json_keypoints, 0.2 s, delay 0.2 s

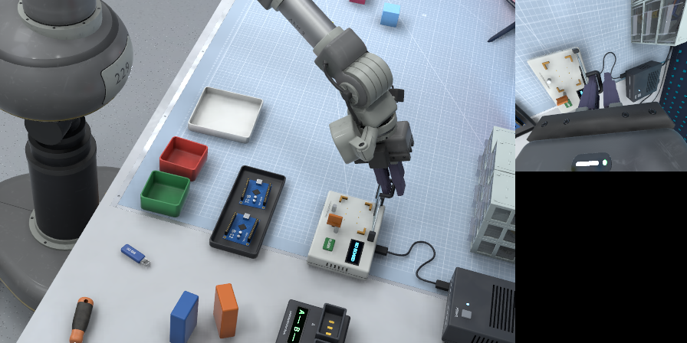R 756 -217 880, 40 0 -91, 91 -1 40, 14. Camera 711 -1258 1862, -13 70 -70, 96 27 9
{"arm": {"points": [707.9, -216.0, 989.6, 740.9, -216.4, 873.0, 771.8, -216.7, 886.7]}}

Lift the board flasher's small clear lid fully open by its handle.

{"arm": {"points": [712.9, -216.2, 997.5, 751.7, -217.0, 882.7, 781.8, -217.5, 897.9]}}
